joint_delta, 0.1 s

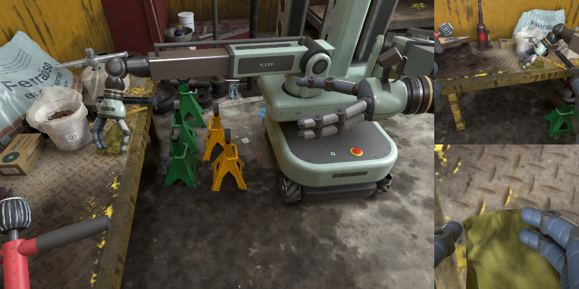R joints 83 94 234 36 -76 22, 282 -871 473, 61 -22 -76, -32 -95 2, 57, tips 0 -53 145, 12 22 147, -12 20 146. L joints -29 106 244 76 -81 19, 540 -370 760, -27 -95 -18, -96 28 0, 126, tips 0 75 145, 12 -74 147, -12 -74 147. Torso joints 106. Camera 916 -546 1024, -73 3 -68, 8 100 -4

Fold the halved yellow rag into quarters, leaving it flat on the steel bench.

R491497484481545509501t500500500i500500500m500501501
